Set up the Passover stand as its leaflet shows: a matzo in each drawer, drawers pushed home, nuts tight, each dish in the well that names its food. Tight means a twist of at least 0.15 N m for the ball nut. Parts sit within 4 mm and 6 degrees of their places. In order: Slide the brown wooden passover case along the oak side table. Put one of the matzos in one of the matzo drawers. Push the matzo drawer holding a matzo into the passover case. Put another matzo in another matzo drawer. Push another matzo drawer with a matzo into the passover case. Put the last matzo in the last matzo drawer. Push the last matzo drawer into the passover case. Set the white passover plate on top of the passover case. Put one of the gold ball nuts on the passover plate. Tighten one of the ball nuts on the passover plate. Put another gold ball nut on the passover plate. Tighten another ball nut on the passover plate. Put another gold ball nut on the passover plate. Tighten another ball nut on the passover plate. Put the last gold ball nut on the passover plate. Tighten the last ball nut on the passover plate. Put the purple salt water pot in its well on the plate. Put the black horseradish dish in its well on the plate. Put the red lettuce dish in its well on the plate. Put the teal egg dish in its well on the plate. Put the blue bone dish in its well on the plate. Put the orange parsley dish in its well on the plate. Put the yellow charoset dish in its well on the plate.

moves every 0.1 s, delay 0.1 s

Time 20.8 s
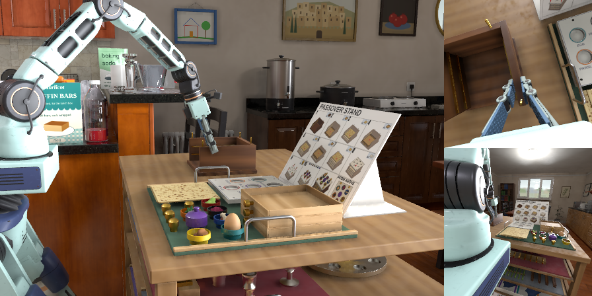C510 R490568643534594509525500403016e414455585

R472500477
R473500477
R474500476
R474500476
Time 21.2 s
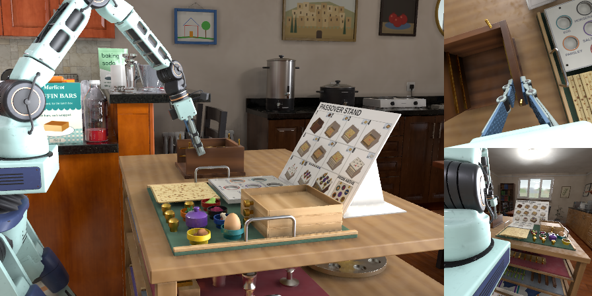C510 R478567633534594509525500403016e406447580

R474500476
R474500476
R474500477
R474500477
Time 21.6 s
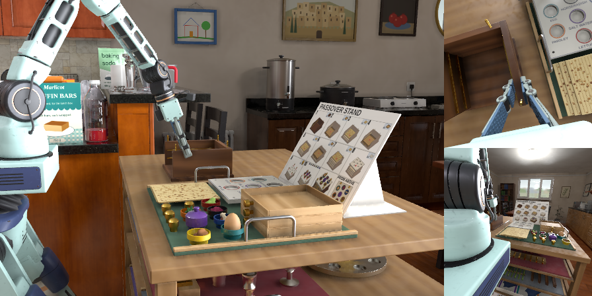C510 R466567622534594509525500403016e397440573

R475500478
R481501482
R486501487
R492501493
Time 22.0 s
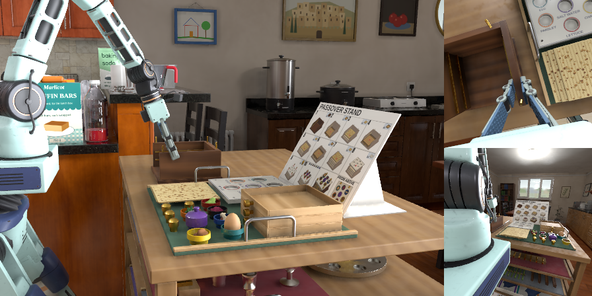C510 R458567614534594509526500403016e391437568

hold
R499501499
hold
R500500500500500500500
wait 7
R500500500500500500520
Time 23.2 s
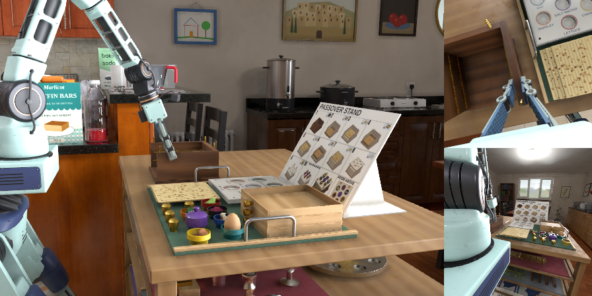C510 R458567613534594509525500403016e390436568

hold
hold
hold
hold
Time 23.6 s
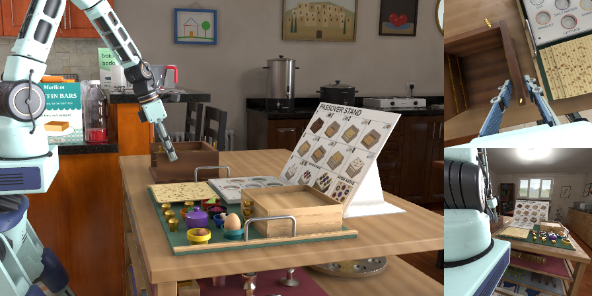C510 R457568613534594509525500403036e390436568

R500493500499499500500
R499482499
R502470492500500502500
R506462481499500504506
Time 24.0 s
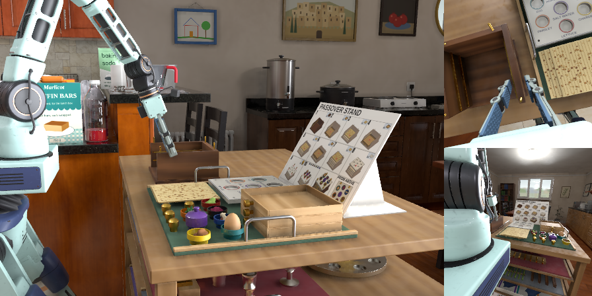C510 R458560612533594508526499403036e387434563

R511469467498500506500
R514484455497500509509
R516497448497500512500
R516504446497500513503
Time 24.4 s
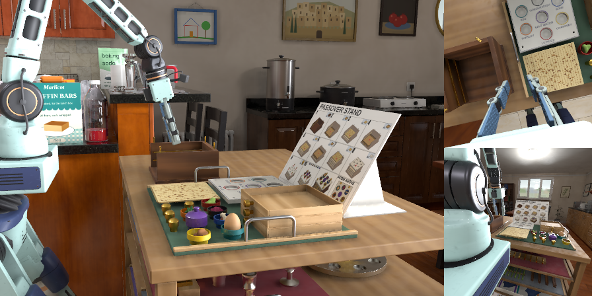C510 R463552594521598505526499403047e386433555

R515512446497500512500
R514521449497500510500
R513530455497500508500
R512538461498500506500
